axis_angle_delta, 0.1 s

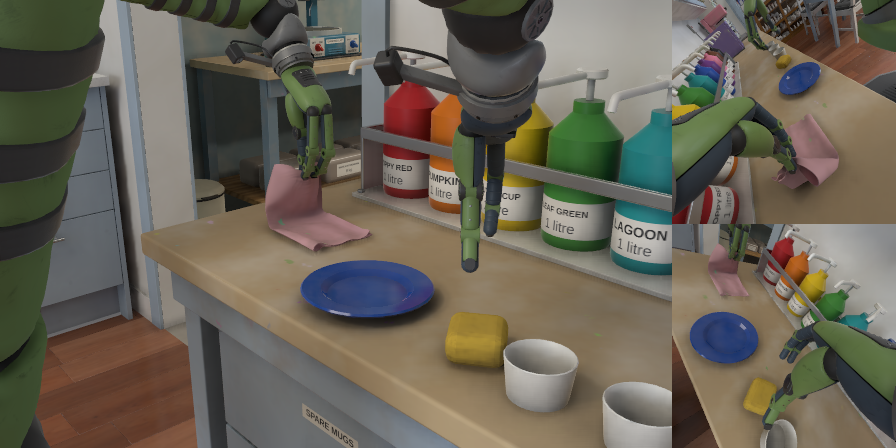R 546 -210 986, 0 0 -100, 84 54 0, 84, tips 15 -9 143, 23 90 144, 6 91 144. L 675 222 946, 0 0 -100, 8 100 0, 1, tips 15 -28 146, 23 -45 144, 6 -44 144. Camera 25 -624 1234, 60 72 -33, 77 -64 -1

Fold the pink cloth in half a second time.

right position: 0.0 0.0 0.0; gripper: 8.4; thumb: 0.0 0.1 0.0; index: 0.0 0.0 0.0; middle: 0.0 0.0 0.0
left position: 0.0 -4.1 -1.0; rotation: 0.00 0.06 1.00 1.0; gripper: 0.0; thumb: 0.0 -0.3 0.0; index: 0.0 0.2 0.0; middle: 0.0 0.2 -0.1
